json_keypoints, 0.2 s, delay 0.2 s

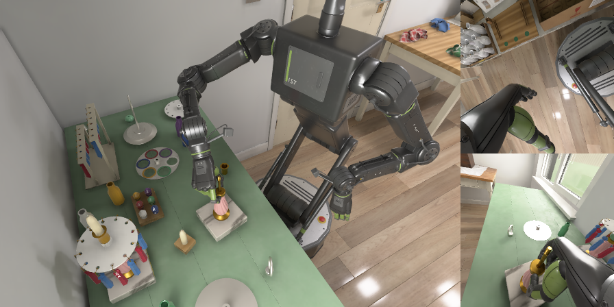R 503 15 911, -24 29 -93, 78 63 -1, 20, tips 17 22 107, 17 69 108, 6 45 63, -10 43 56, -22 42 51. L 85 268 698, -78 7 -62, -62 -19 76, 96, tips 15 12 123, 21 -106 124, 4 -106 125, -13 -107 122, -28 -104 102. Base. Camera 830 400 1630, -48 -49 -73, -71 70 -1
{"right": {"points": [531.8, -19.6, 1022.3, 487.8, 2.3, 911.1, 518.6, 27.1, 910.8], "thumb": [17.1, 22.4, 107.2], "index": [17.1, 68.6, 108.3], "middle": [6.4, 45.4, 62.7], "ring": [-10.1, 43.0, 55.7], "little": [-21.8, 41.9, 51.0]}, "left": {"points": [178.1, 260.4, 772.7, 48.4, 257.1, 741.9, 120.7, 279.7, 654.0], "thumb": [15.1, 12.0, 123.1], "index": [21.1, -105.7, 124.2], "middle": [4.0, -106.2, 125.3], "ring": [-12.5, -106.9, 121.5], "little": [-28.1, -104.4, 102.2]}, "base": [0.0, 0.0, 0.000]}

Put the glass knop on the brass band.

{"right": {"points": [532.1, -19.5, 1022.0, 483.9, -1.1, 910.9, 523.1, 30.3, 910.4], "thumb": [15.3, 15.5, 106.7], "index": [15.7, 78.0, 107.2], "middle": [6.5, 43.6, 71.7], "ring": [-10.0, 40.5, 63.4], "little": [-20.7, 39.2, 55.7]}, "left": {"points": [178.2, 260.4, 772.7, 48.6, 257.2, 741.8, 120.9, 279.8, 653.9]}, "base": [-0.2, -0.1, 0.000]}
